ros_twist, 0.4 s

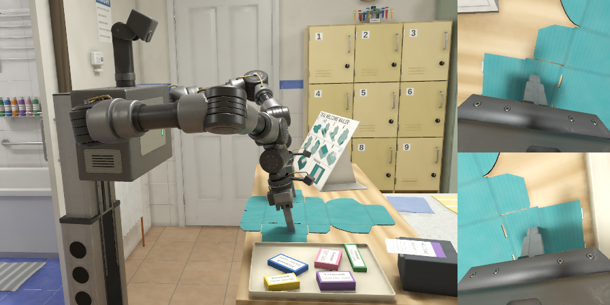R 584 -105 17, 22 1 -98, 4 -100 -1, 0. L 574 214 17, 22 2 -98, 4 -100 -1, 0. Base. Camera 644 -1244 472, -20 96 -20, 98 20 -3

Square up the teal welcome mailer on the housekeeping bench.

right_twist: {linear: {x: -0.002, y: -0.003, z: 0.030}, angular: {x: -0.02, y: 0.00, z: -0.01}}
right_gripper: {position: 0.000}
left_twist: {linear: {x: 0.000, y: 0.000, z: 0.029}, angular: {x: 0.00, y: 0.00, z: 0.00}}
left_gripper: {position: 0.000}
cmd_vel: {linear: {x: -0.001, y: 0.000}, angular: {z: -0.002}}
